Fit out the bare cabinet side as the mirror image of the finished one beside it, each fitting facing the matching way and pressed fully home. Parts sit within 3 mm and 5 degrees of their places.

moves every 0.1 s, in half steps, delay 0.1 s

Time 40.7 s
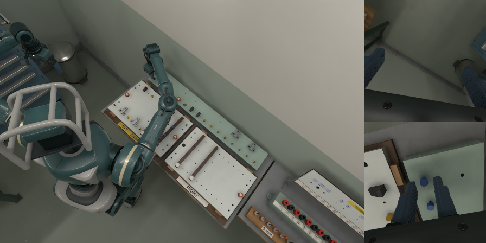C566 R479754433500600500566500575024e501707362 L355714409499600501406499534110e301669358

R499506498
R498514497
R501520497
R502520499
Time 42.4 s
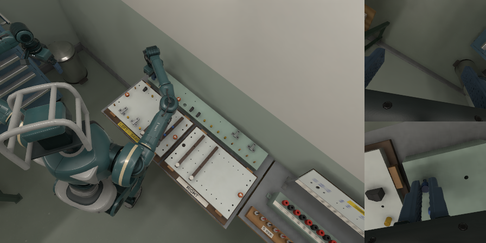C566 R479756432500600500567500575011e502709361 L355714409499600500406499534110e301670358

R538462435
R551480415
R553494403
R553502401
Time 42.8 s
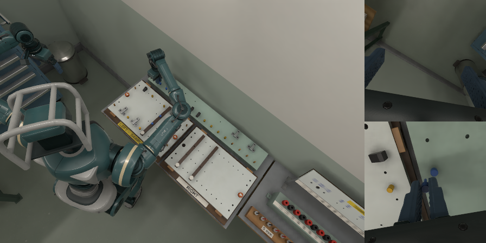C566 R489749415500600501567499575011e521706348 L355714409499600500406499534110e301670358

R556502401
R556502401
R553502401
R555502400
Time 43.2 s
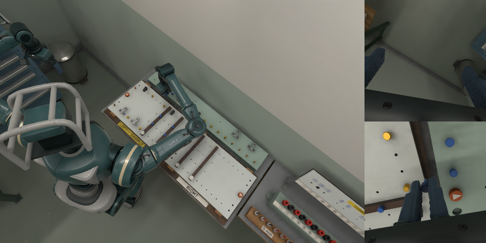C566 R499749397500600501567499575011e533708334 L355714409499600500406499534110e301670358

R555502400
R556502401
R556502401
R555502400
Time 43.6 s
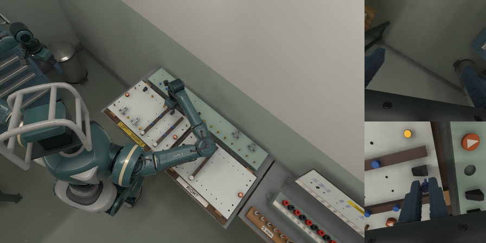C566 R511749376500600501567499575011e543709313 L355714409499600500406499534110e301670358

R553502401
R554500402
R556500401
R556500401
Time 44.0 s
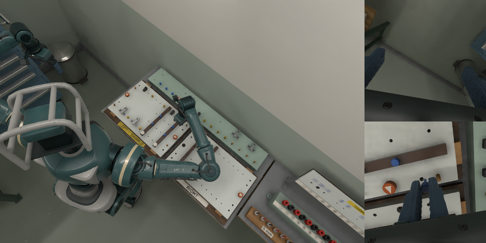C566 R523749355500600500567500575011e546710288 L355714409499600500406499534110e301670358

R553502403
R549502408e470504399
R544504419e469506415
R532512444e474504445
